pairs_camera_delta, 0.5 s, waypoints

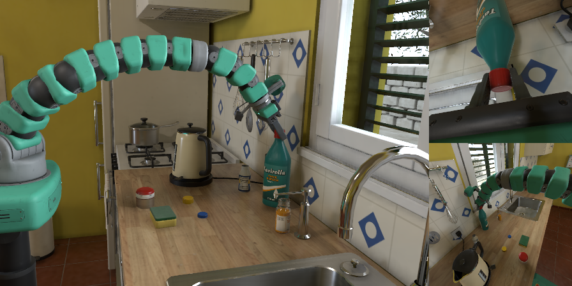R 221 -27 1252, 54 79 30, -22 -21 95, 35. Camera 496, 3 -98 -22

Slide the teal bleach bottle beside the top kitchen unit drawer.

position x=+0 y=+10 z=+2 rotation rx=+0.1 ry=+0.0 rz=-0.2 grip=-35
